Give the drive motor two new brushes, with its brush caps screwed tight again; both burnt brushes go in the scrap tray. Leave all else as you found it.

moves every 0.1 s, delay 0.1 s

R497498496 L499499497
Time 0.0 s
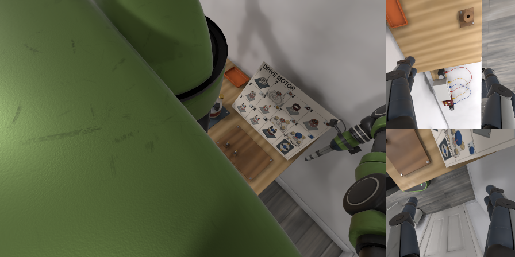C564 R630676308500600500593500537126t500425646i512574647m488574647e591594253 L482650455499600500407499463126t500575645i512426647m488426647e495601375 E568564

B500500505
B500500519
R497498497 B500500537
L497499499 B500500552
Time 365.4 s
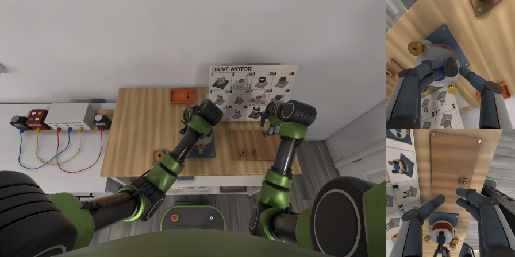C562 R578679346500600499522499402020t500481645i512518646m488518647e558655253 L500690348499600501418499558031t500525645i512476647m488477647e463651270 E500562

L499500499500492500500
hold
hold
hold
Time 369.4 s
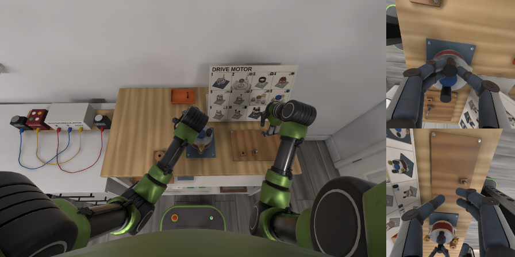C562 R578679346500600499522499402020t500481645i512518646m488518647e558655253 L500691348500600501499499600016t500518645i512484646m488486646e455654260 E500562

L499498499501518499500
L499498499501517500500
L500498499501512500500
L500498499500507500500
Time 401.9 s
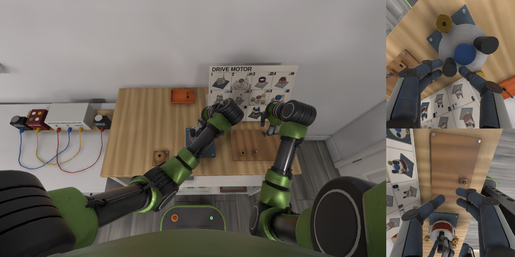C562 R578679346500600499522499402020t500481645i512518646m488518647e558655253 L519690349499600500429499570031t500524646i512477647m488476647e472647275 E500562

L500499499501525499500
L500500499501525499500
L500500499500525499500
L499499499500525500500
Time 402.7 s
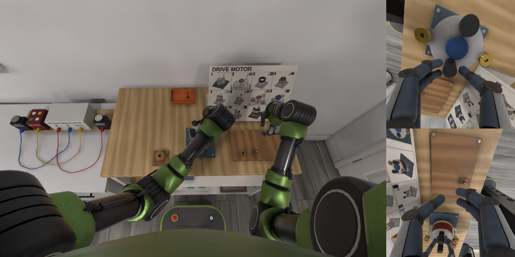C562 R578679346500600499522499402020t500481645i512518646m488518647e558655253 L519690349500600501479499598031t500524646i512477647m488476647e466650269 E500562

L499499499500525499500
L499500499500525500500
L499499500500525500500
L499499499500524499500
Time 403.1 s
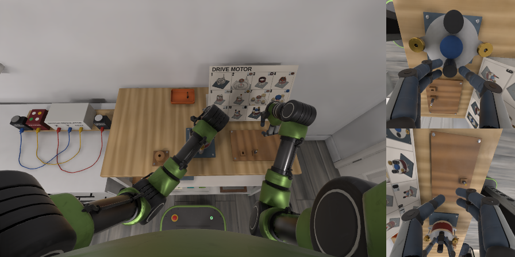C562 R578679346500600499522499402020t500481645i512518646m488518647e558655253 L519690349500600501504499600031t500524646i512477647m488476647e464651268 E500562

L499500499500521499500
L499500499500517499500
L499500499501511500500
hold
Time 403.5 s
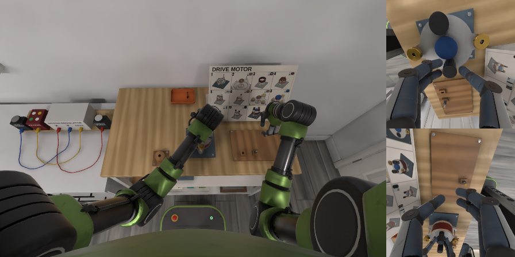C562 R578679346500600499522499402020t500481645i512518646m488518647e558655253 L519690349501600500529499596031t500524646i512477647m488476647e461652266 E500562

hold
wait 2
Lt500494500i500505500m500506500
hold
Lt500494500i500505500
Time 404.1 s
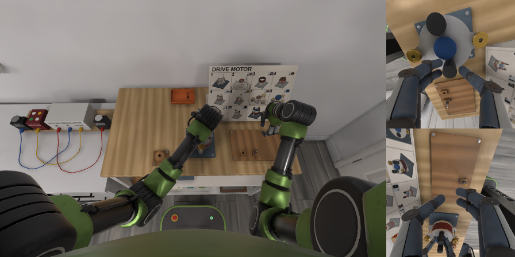C562 R578679346500600499522499402020t500481645i512518646m488518647e558655253 L518691349500600501530499595029t500523646i512477647m488477647e461652266 E500562

Lt500494500i500505500m500506500
Lt500499499i500505500m500501499
Li500505500
Lt500494498i500502499m500504499
Lt500489497i500504498m500508498
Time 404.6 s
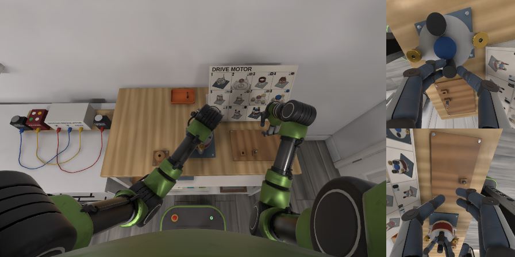C562 R578679346500600499522499402020t500481645i512518646m488518647e558655253 L519691349500600501530499595020t500519646i512483647m488482647e461652266 E500562

Lt500489497i500504498
Li500505498
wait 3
L499499499500496499500i500506498m500508498
L499499499500491499500
L500499499500484500500t500490496m500508497
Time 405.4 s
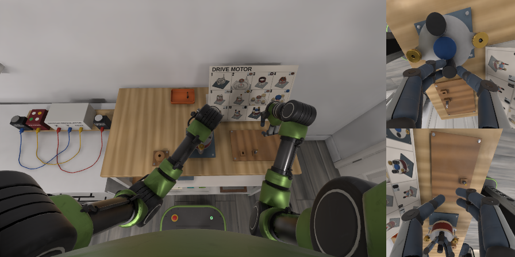C562 R578679346500600499522499402020t500481645i512518646m488518647e558655253 L519691349501600501528499596018t500518646i512483646m488482647e461652266 E500562

L500499499500479500500m500509497
L500498499500476500500
L500498499500475500500t500489496i500507497
L500498499500475500500t500488496i500508497m500510497
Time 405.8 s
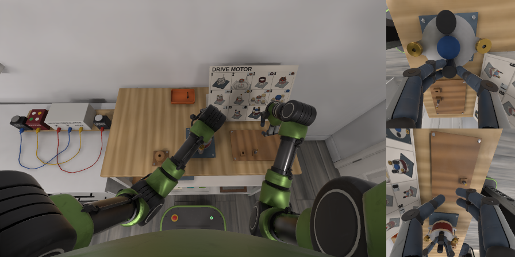C562 R578679346500600499522499402020t500481645i512518646m488518647e558655253 L519691349501600501505499600018t500517645i512483646m488482647e463651267 E500562

L500498498500475501500
L500498499500475500500
L500498499500475500500
L500498499500474500500
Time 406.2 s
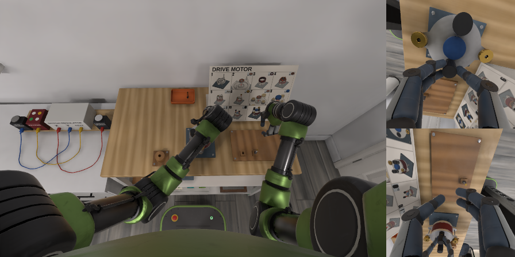C562 R578679346500600499522499402020t500481645i512518646m488518647e558655253 L519691349500600500477500597018t500517646i512483646m488482647e466650269 E500562

L500498499500474500500
L500498499500474501500
L500499499500475501500
L500498499500475500500
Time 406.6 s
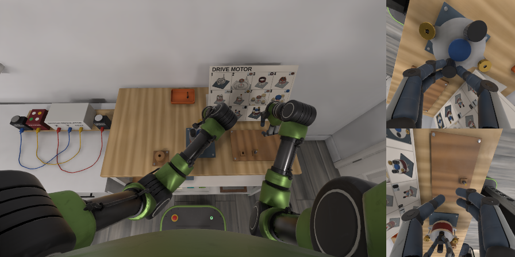C562 R578679346500600499522499402020t500481645i512518646m488518647e558655253 L519691349500600500449500586018t500517646i512483646m488482647e470648272 E500562

L500498499500475500500
L500498500500475500500
L500499500500475500500
L500499500500478500500
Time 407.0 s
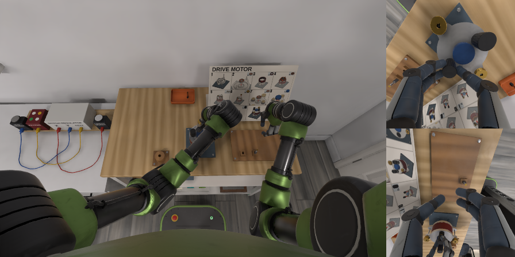C562 R578679346500600499522499402020t500481645i512518646m488518647e558655253 L519691349500600500430500571018t500517646i512483646m488482647e472647275 E500562

L500498499500482500500
L501499500500489500500
hold
L500499500500498500500
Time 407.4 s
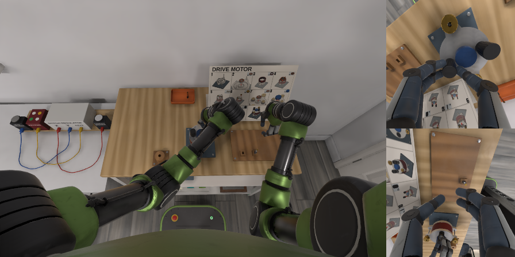C562 R578679346500600499522499402020t500481645i512518646m488518647e558655253 L519691349499600500416499554018t500517646i512484646m488482647e475645277 E500562

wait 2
Lt500491497i500506498m500507497
Lt500497499i500502499m500503499
Lt500501500i500499500m500499500
Lt500502500i500498500m500498500
Lt500503500i500497500m500497500
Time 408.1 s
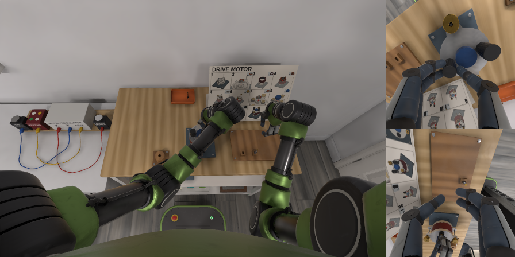C562 R578679347500600499522499402020t500481645i512518646m488518647e558655253 L519691349499600500415499552021t500519646i512482646m488481647e475645278 E500562

L500499500t500504500i500496500m500496500
Lt500506500i500494500m500496500
Lt500504500
Li500498500
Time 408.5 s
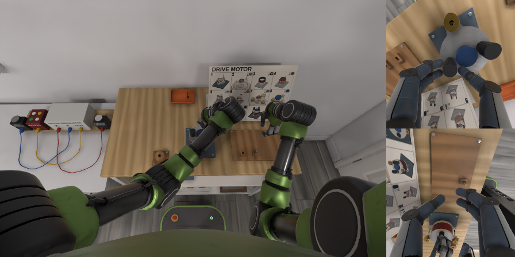C562 R578679346500600499522499402020t500481645i512518646m488518647e558655253 L519690349499600500415499553031t500525646i512477646m488477647e475645278 E500562

L499499498
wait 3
L499499499500504500500
L499499499500509500500
L499499499500516500500
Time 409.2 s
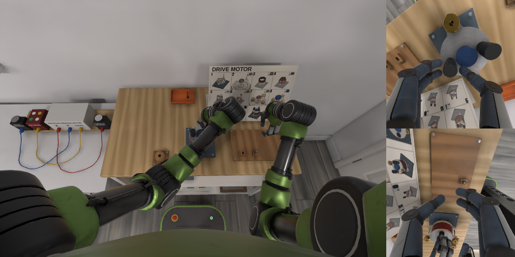C562 R578679346500600499522499402020t500481645i512518646m488518647e558655253 L519690349499600500415499553032t500525646i512476646m488476647e475645277 E500562

L499499499500521500500
L499499499500524500500
L498499499501525500500
L499499499501525499500
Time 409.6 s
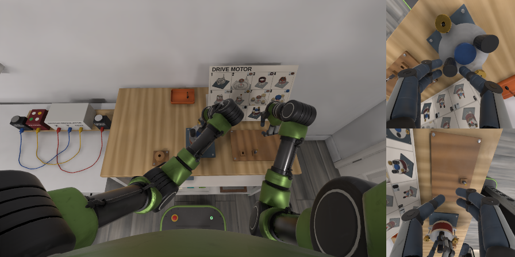C562 R578679346500600499522499402020t500481645i512518646m488518647e558655253 L519690349499600500431499573032t500525646i512476646m488476647e472647274 E500562

L499499499501525499500
L500500499500525499500
L499499500500525500500
L499500500500525500500
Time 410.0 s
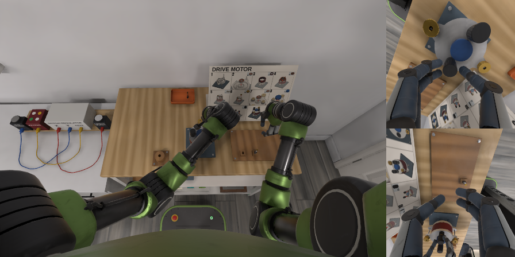C562 R578679346500600499522499402020t500481645i512518646m488518647e558655253 L519690349500600500455500589032t500525646i512476646m488476647e468649271 E500562

L499499500501525500500
L499500499501525499500
L500499499501525499500
L500499499500525499500
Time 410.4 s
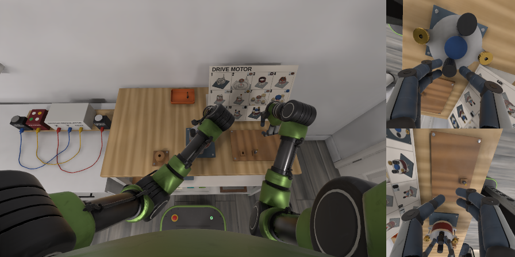C562 R578679346500600499522499402020t500481645i512518646m488518647e558655253 L519690349500600501479499598032t500525646i512476646m488476647e466650269 E500562

L499500499500525500500
L499500499500525500500
L499499499500524499500
L499499499500521499500
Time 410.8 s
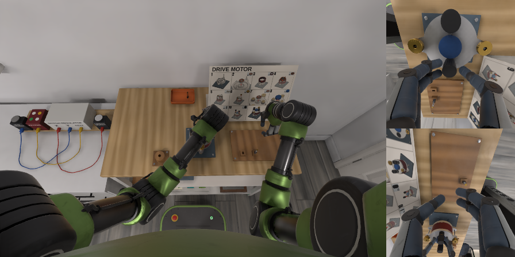C562 R578679346500600499522499402020t500481645i512518646m488518647e558655253 L519690349500600501508500600032t500525646i512476646m488476647e463651267 E500562

L499499499500517499500
L499499499501511499500
hold
L499499499500502500500
